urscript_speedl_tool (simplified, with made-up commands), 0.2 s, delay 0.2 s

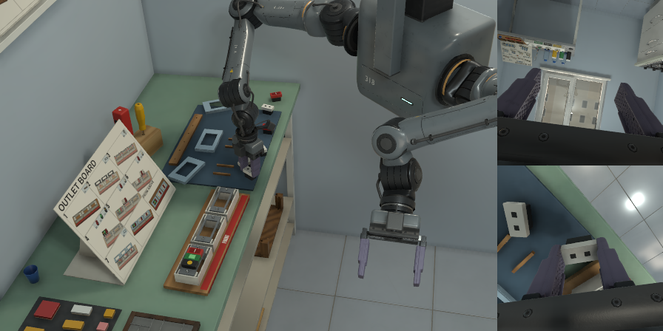R -87 1332 1665, 0 100 0, 70 0 -72, 42. L 204 983 879, -22 50 -84, 97 0 -26, 94. Base. Camera 1403, -4 62 78, 100 7 0

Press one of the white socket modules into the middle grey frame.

right: speedl(in_tool([0.000, -0.003, -0.005, 0.00, 0.00, 0.00]), a=5)
right: rq_move(168)
left: speedl(in_tool([0.000, 0.000, 0.000, 0.00, 0.00, 0.00]), a=5)
left: rq_move(0)
set_base([0.000, 0.000, 0.00])
